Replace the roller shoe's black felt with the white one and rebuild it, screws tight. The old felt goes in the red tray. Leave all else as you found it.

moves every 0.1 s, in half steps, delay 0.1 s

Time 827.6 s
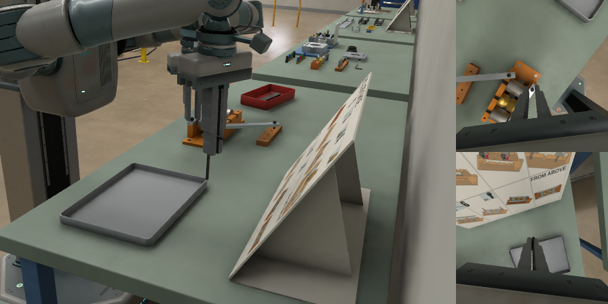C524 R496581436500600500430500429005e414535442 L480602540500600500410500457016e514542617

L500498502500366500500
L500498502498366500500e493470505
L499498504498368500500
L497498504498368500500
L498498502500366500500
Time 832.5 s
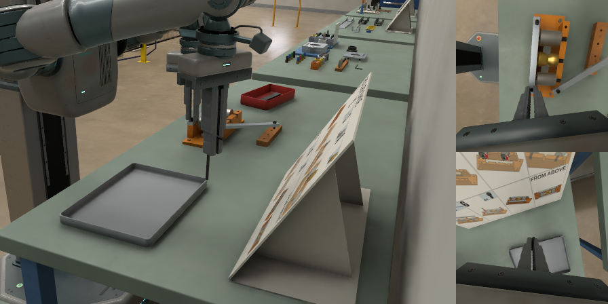C524 R496581435500600500430500429005e414535442 L480602540501600500597499474009e508522619

L497500504502632502500e515544494
L497500504500632502500
L497500504500634500500
L497500504500634500500e511540494
L497500504502634500500
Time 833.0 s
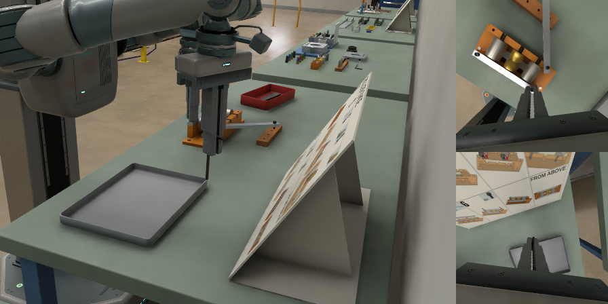C524 R496581435500600500430500429005e414535442 L480602540501600500516500401009e512533619

L497500504502634500500
L497500504502634500500
L497500504502634500500e507534493
L497500504502632502500
L497500504502632500500
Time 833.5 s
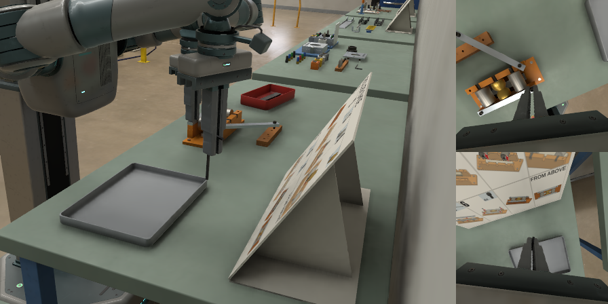C524 R496581435500600500430500429005e414535442 L480602540501600500429500429009e513539618

L497500504500626500500e505528495
L497500504500588500500
L497500504500536500510
L497500504500464500507
L497500504500406500500
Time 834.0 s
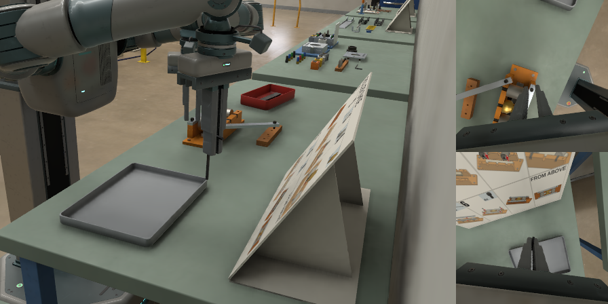C524 R496581436500600500430500429005e414535442 L480602540500600500401500483015e514543617

L500498502500372500500
L500498502500362500500e493470503
L500498502500362500500
L498498502498362500500
L497498504498360500500
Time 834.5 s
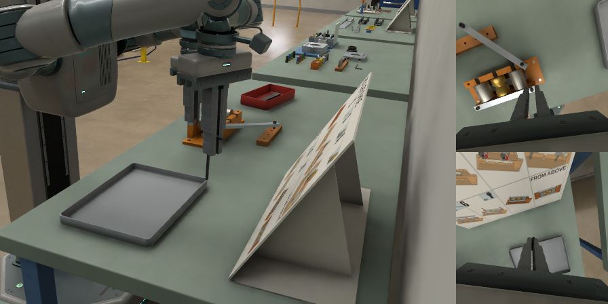C524 R496581435500600500430500429005e414535442 L480602540501600501455501411016e513538617

L497498504498360500500e493468507
L499498504500360500500
L500496502500362500500
L500498502498362500500e488464502
L500498502498362500500
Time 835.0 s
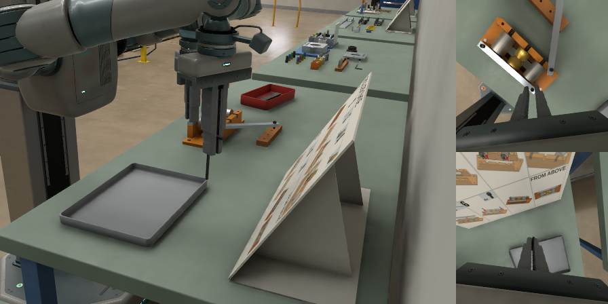C524 R496581435500600500430500429005e414535442 L480602540500600501567500426016e511528618

L498498502498360500500
L498498502498360500500e484460501
L500498502498360500500
L499498504500362500500
L499498504500362500500e478456497
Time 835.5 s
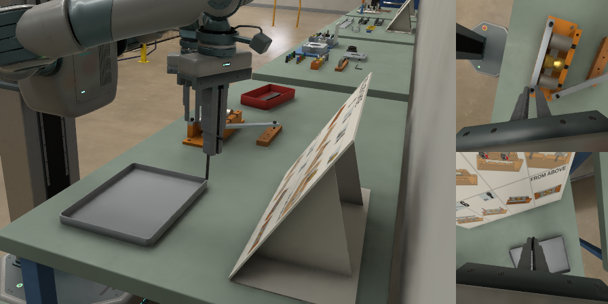C524 R496581435500600500430500429005e414535442 L480602540500600500597500525016e507519619

L500498502500362500500
L498496502498360500500
L498498502498360500500
L498498502500360500500e465450490
L500498502500362500500
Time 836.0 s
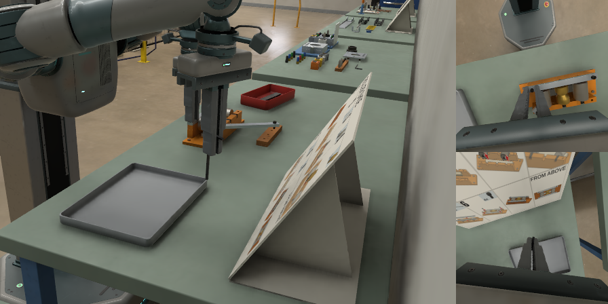C524 R496581435500600500430500429005e414535442 L480603540500600500522500598016e500507618

L500496502500362500500
L499496504500362500500
L499498504500360500500
L498498502500368498500
L498498502500410498500
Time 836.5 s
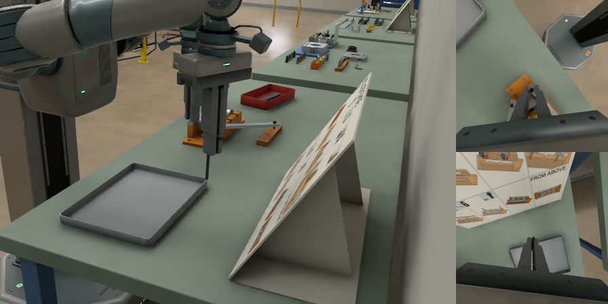C524 R496581436500600500430500429005e414535442 L480602540500600500424500565016e489495615

L498498502500456500500
hold
hold
hold
L498498502500550500485
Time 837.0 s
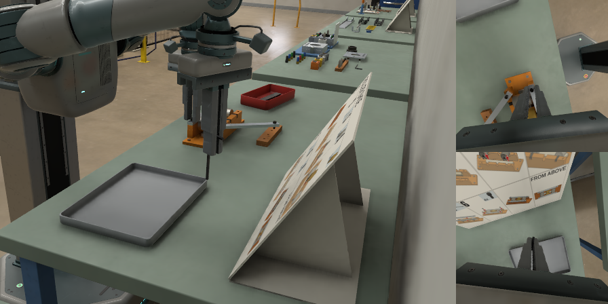C524 R496581436500600500430500429005e414535442 L480602540500600500413500549016e487493614

L498498502500598500500
L497498504500630500500
L497498504500638500500
L497498504500640500500
L497498504500640502500e545558509
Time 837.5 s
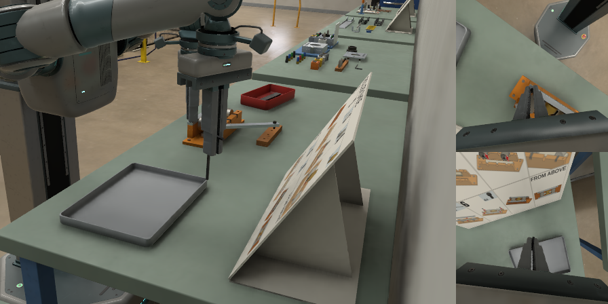C524 R496581435500600500430500429005e414535442 L480602540501600500485500599009e497503617

L497498504500638502500
L497498504500638502500
L497498504500638502500
L498498502500638502500
L498498502500638502500e528554500
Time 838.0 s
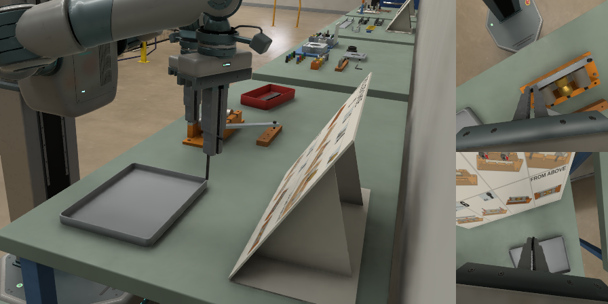C524 R496581435500600500430500429005e414535442 L480602540500600500581499559009e505515619

L498498502500638502500
L498498502500638500500
L498498502500638502500
L498500502500640502500e518546499
L498500502500640502500
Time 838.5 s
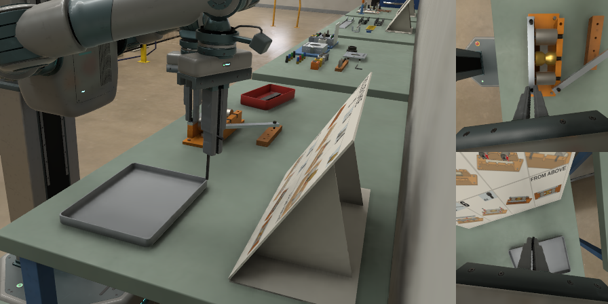C524 R496581435500600500430500429005e414535442 L480602540500600500590500456009e510526619

L498500502500638502500
L497500504500638500500
L495500503500638500500
L495500503500638502500e509536495
L495500503502638502500
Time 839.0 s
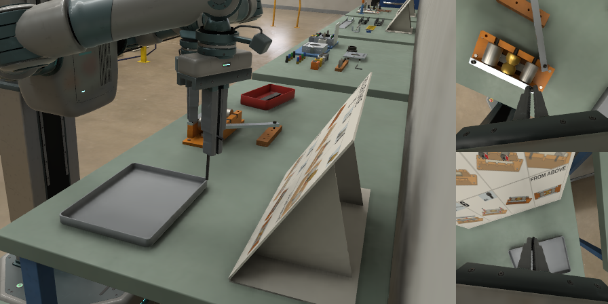C524 R496581435500600500430500429005e414535442 L480602540501600500503500400009e513534618

L495500503502640502500
L495500503500640500500
L495500503500640500500
L497500504500638500500e507532497
L497500504502630500500
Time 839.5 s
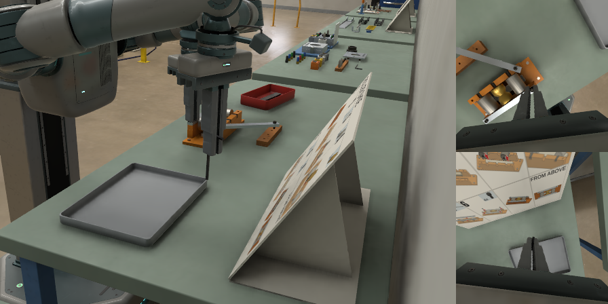C524 R496581435500600500430500429005e414535442 L480602540501600499412500452009e514542617

L497500504502590500500
L497500504502536500510
L497500504500464500507
L497498504500408500500
L499498504500374500500e495474503
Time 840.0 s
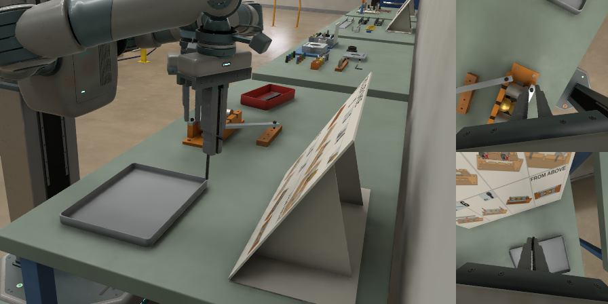C524 R496581435500600500430500429005e414535442 L480603540500600500407500464016e514543617

L500496502500362500500
L500498502500360500500
L498498502498360500500e493470505
L499498504498362500500
L497496504498362500500
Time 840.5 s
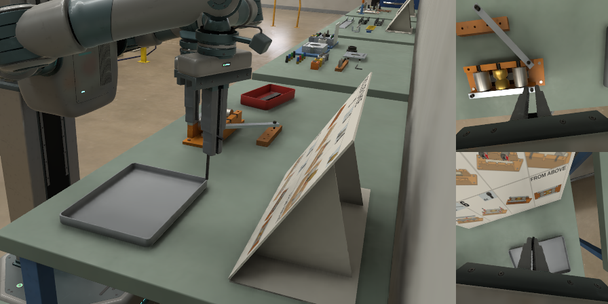C524 R496581435500600500430500429005e414535442 L480603540501600500488500401016e513535618

L499496504500362500500e491466505
L500498502500360500500
L498498502500360500500
L498498502498360500500
L498496502498362500500e485460504
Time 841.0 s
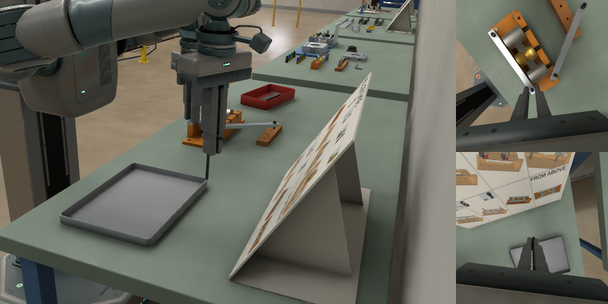C524 R496581435500600500430500429005e414535442 L480602540500600501576500435016e511529618

L500496502498362500500
L499496504500362500500
L499498504500360500500
L500498502500360500500e478456497
L500498502498360500500
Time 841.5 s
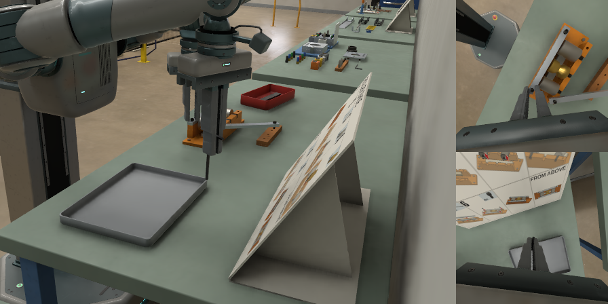C524 R496581435500600500430500429005e414535442 L480602540500600500588500547016e506517619

L498498502500362498500
L497498504500362498500
L498498502500362500500e465450490
L500498502498360500500
L500498502498360500500
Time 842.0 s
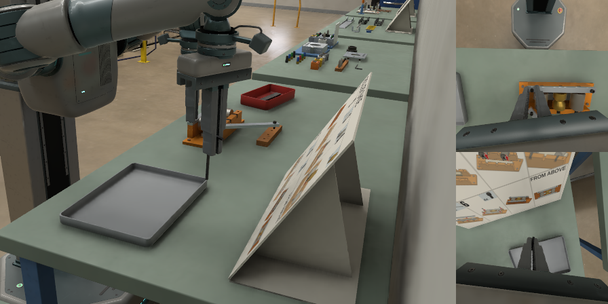C524 R496581435500600500430500429005e414535442 L480602540500600500499500600016e498505618

L500496502500360500500
L500496502500362500500
L500498502500370500500
L497498504500410500500
L497498504500456500500
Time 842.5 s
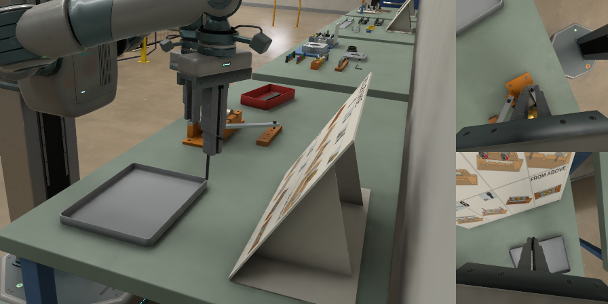C524 R496581435500600500430500429005e414535442 L480602540500600500415500553016e488494614

hold
hold
hold
L500498502500548500484
L500498502500598500500
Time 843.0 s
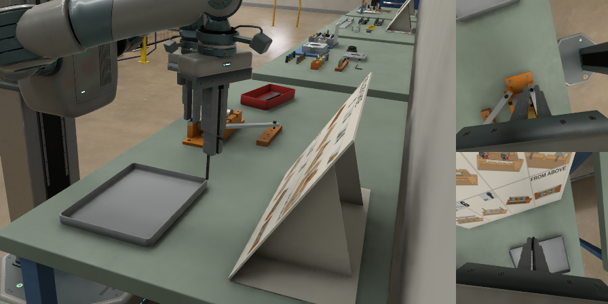C524 R496581435500600500430500429005e414535442 L480602540500600500416500554009e488494615

L497498504500630500500
L497498504500638500500
L497498504500638500500
L497498504500640502500e545558509
L497498504500640502500
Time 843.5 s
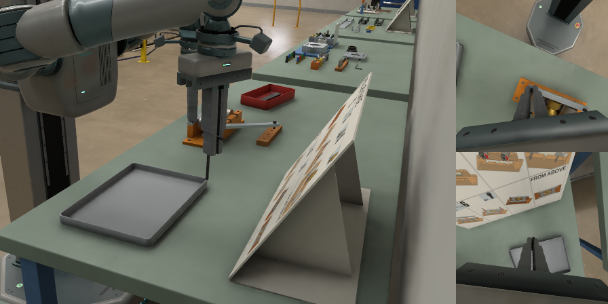C524 R496581435500600500430500429005e414535442 L480602540501600500506500600009e499506618

L497498504500640502500
L497498504500638502500
L497498504500638502500
L497498504500638502500e526552500
L497498504500640500500
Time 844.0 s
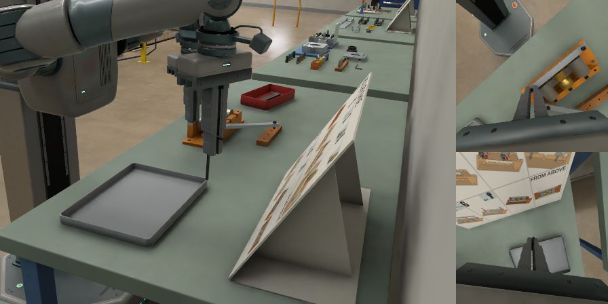C524 R496581435500600500430500429005e414535442 L480602540500600500591500541009e506518619

L497500504500640500500
L497500504500640500500
L497500504502638502500e517544497
L497500504502638502500
L497500504502638502500
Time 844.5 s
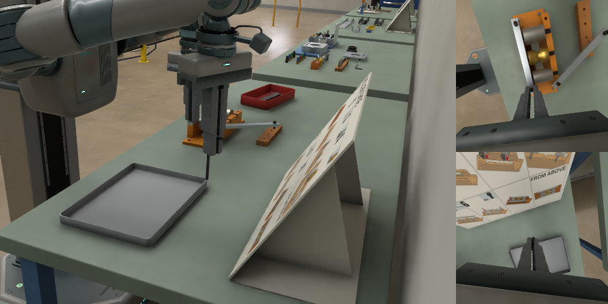C524 R496581435500600500430500429005e414535442 L480602540501600500578500438009e510527619

L497500504500640500500
L497500504500640500500
L497500504500640500500e509538493
L497500504502638500500
L497500504502638500500
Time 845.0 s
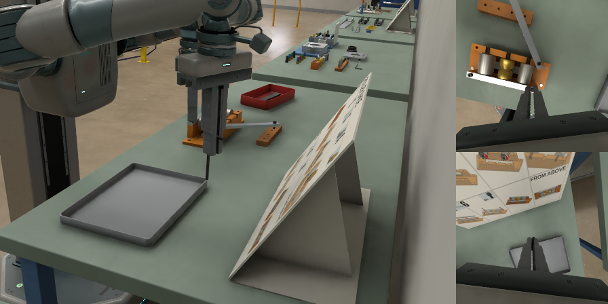C524 R496581435500600500430500429005e414535442 L480602540501600500481500402009e513536618

L497500504502640500500
L497500504502640500500e506534491
L497500504502640500500
L497500504502632500500
L497500504500590500500
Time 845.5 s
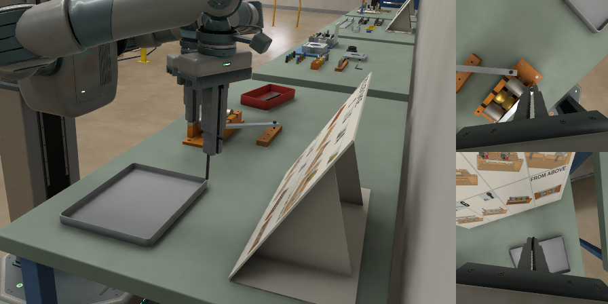C524 R496581435500600500430500429005e414535442 L480602540501600500408501462009e514542617

L497500504500544500500
hold
hold
hold
L497500504500500500511
hold
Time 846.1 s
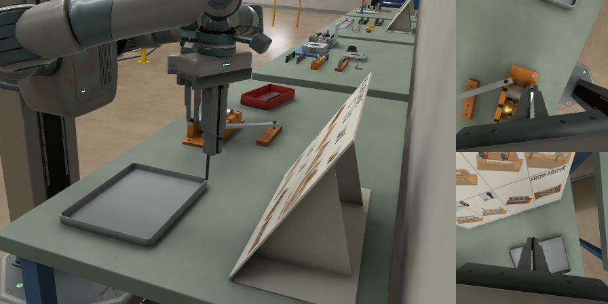C524 R496581435500600500430500429005e414535442 L480602540501600500400501490009e515545617

hold
hold
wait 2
L499492504502498502500
L501484504502494502500
L508474503500480500500
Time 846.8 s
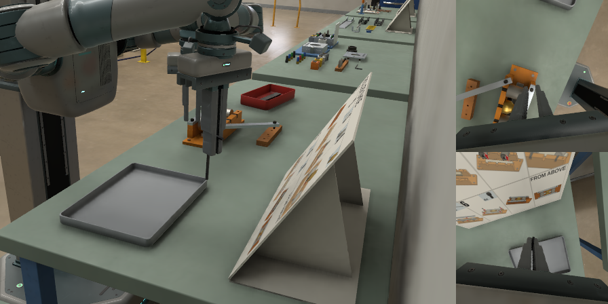C524 R496581435500600500430500429005e414535442 L480602540500600500400500490020e514545617

L516468503498462500500
L528474504500434500500e498472514
L540482506500410500500e499472520
L548492506500394500500
L552496506500386500504
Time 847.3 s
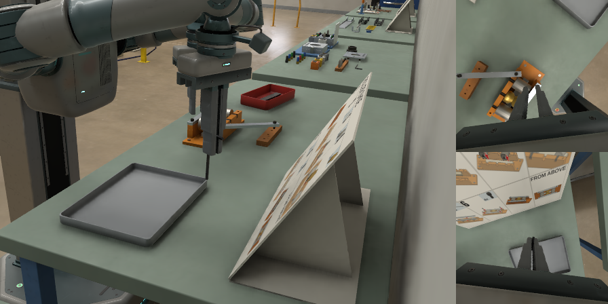C524 R496581435500600500430500429005e414535442 L485597540500600500411500455020e514540619

L554498507500384500500
L554498507500384498500
L552496506500384498500e499480518
L552498506500382498500e499482518
L553498508498382498500e499482518
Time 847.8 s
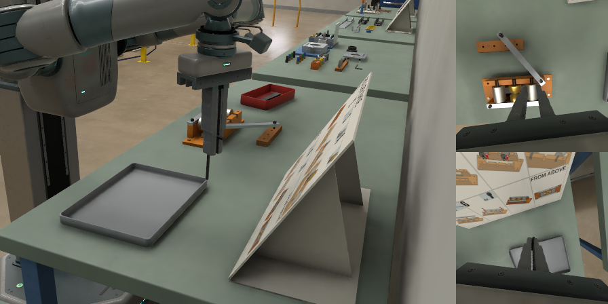C524 R496581435500600500430500429005e414535442 L498597541500600501489501401024e514534625

L554498507498382498500e498484512
L554498507500384500500e498488510
L552498506500384500500e497488506
L554498507500384498500e497488506
L554498507500382498500e497488508
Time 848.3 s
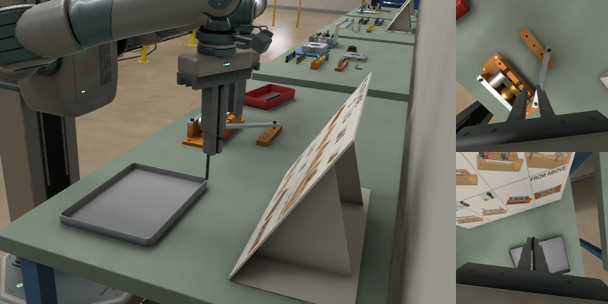C524 R496581435500600500430500429005e414535442 L510597542499600501573501431024e513531627

L552498506498382498500e497488504
L551498508498382498500e496488501
L554496507500384498500e494488497
L554498507500384498500e495490493
L554498507500384498500e495490491
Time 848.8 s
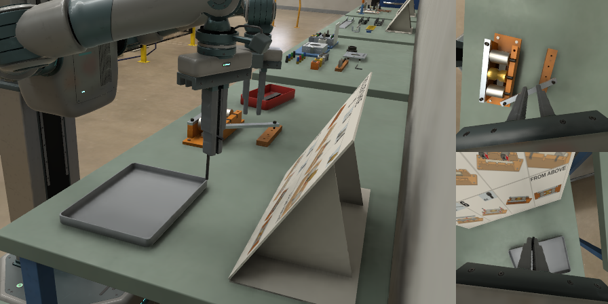C524 R496581435500600500430500429005e414535442 L521597544500600501600500508024e513528628

L552498506500384498500
L548500506498390498500
L543504507500402498500
L534506505500426498500
L522506503500452498500
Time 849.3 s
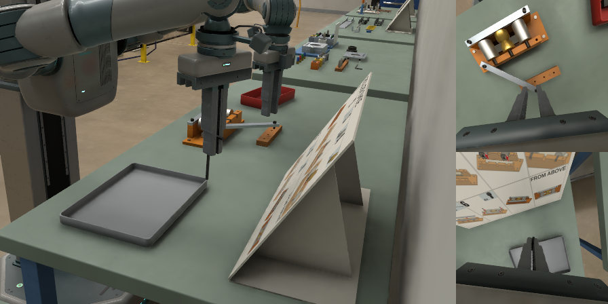C524 R496581435500600500430500429005e414535442 L533597545500600501558500582024e512526627

L510504504498476500500
hold
hold
hold
hold
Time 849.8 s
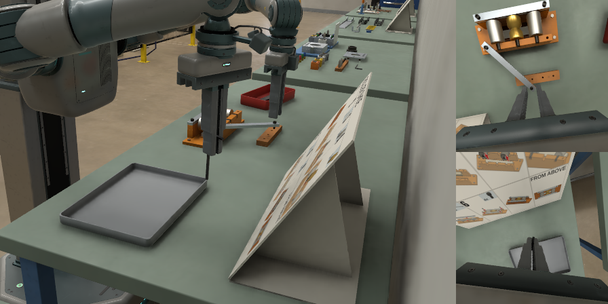C524 R496581435500600500430500429005e414535442 L536598545500600500538500592024e512526627

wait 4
L498504502
L500510500500500498500
L500518500
L500520500
L500518502
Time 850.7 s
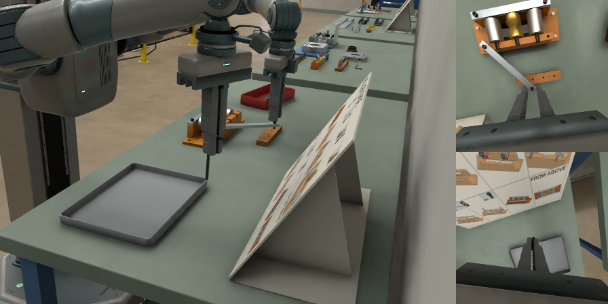C524 R496581435500600500430500429005e414535442 L536601544500600501539499592024e512527626

L500512502
hold
hold
hold
L499498504500500500476
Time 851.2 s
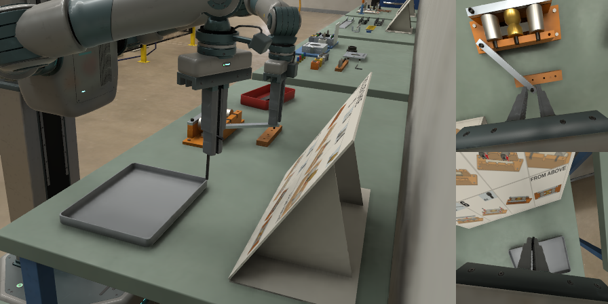C524 R496581435500600500430500429005e414535442 L536603544500600501539499592024e512528626

hold
hold
L498498502
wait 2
L496496510500490500500
L493492519498476500500
L486490534498452500500
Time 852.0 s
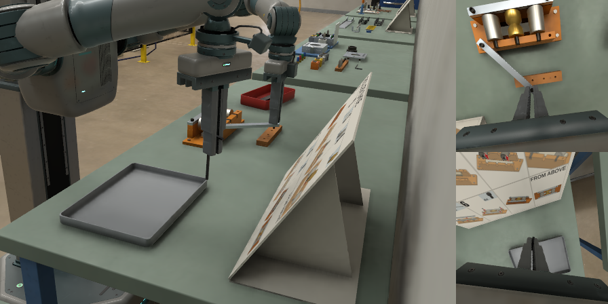C524 R496581435500600500430500429005e414535442 L536603545500600501533499594009e512528627

L481490546498432500500e498476540
L473492556500416502500e494468548
L466494559500408502500e490464549
L462496561500404502500
L456496558500402502500
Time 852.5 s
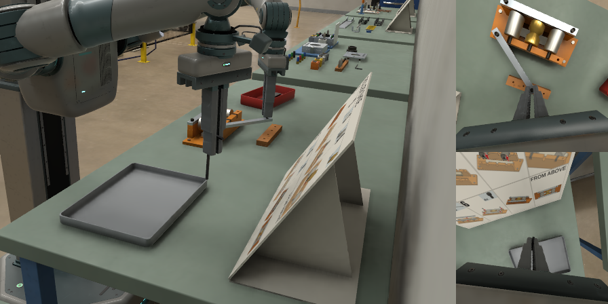C524 R496581435500600500430500429005e414535442 L530602557501600499471501596009e511520639

L453494555502404502500
L451492551502408502500
L452492545502422502500
L456490537500438500500
L459492530500460500500
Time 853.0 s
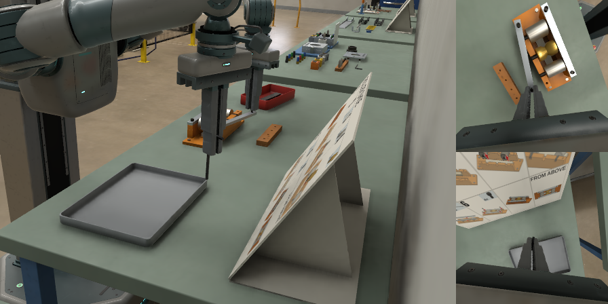C524 R496581435500600500430500429005e414535442 L519600567500600500418501557009e506511649

L464494525
L469496519500492502500
L473496516
L478498513
L482498509e496494497
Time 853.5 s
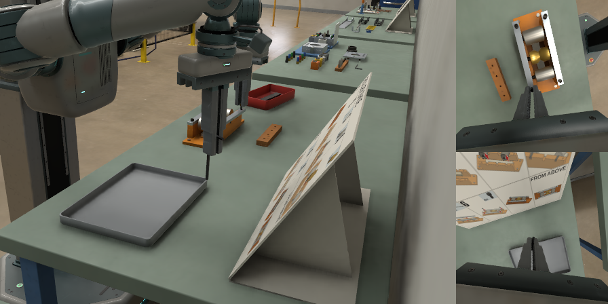C524 R496581435500600500430500429005e414535442 L513600571500600499413500549009e504508653

hold
hold
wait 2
L497498504500500500500
hold
hold
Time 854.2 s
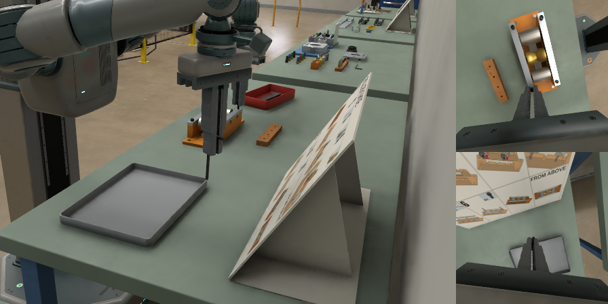C524 R496581435500600500430500429005e414535442 L511600571500600500413500549009e504506653

L500500502
hold
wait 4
L500498502
L502498502500500498500
hold
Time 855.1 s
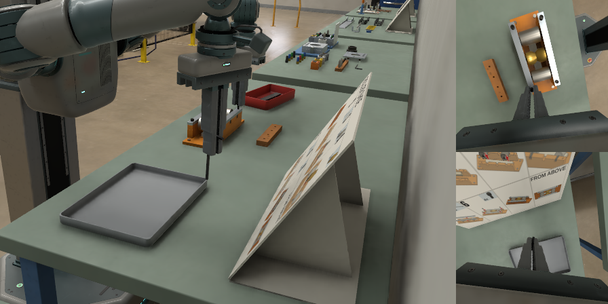C524 R496581435500600500430500429005e414535442 L512600571500600500413500549009e504507653

L499500504
L499504504
L499506504
L500508502
L498508502
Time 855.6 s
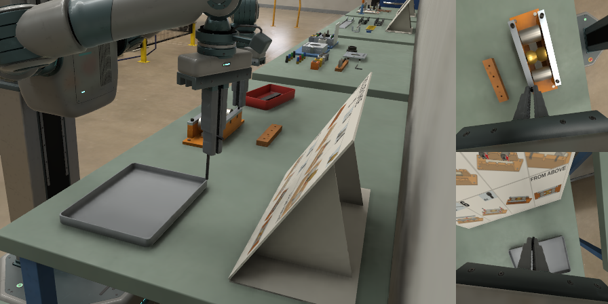C524 R496581435500600500430500429005e414535442 L512601572501600500413500549009e504507652

L498508502
hold
L500498502
hold
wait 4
L500500500500546500500
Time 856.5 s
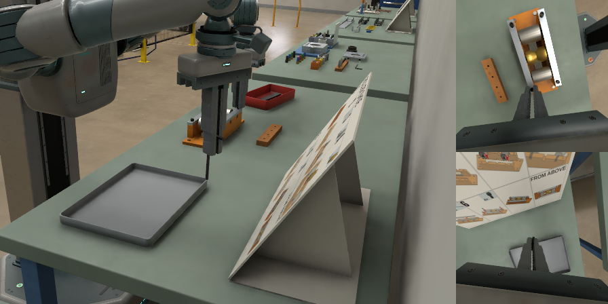C524 R496581435500600500430500429005e414535442 L512602572500600500413500549009e504507652

L500500500500594500500
L500502500500626500500
L500502500500634500500
L500502500500634500500e521542505
L500502502500634500500
